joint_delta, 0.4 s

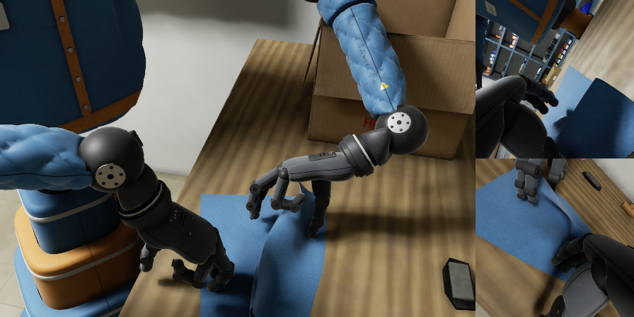R joints 71 5 -93 72 -116 56 -162, 486 74 27, -13 -17 -98, 56 80 -22, 80, tips 17 -2 124, 28 95 125, 6 95 124, -13 40 66. L joints 71 42 -100 55 -32 79 33, 480 258 28, 14 -46 -88, 68 69 -25, 79, tips 16 1 124, 28 -95 124, 6 -95 124, -13 -40 67. Torso joints 459. Camera 878 -73 560, -66 41 -63, 52 85 0

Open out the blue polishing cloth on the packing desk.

R496502496504494499507501t500500500i500500500m500501501r500500500 L495490501482502507495501t502500500i500500500m500500500r500500500
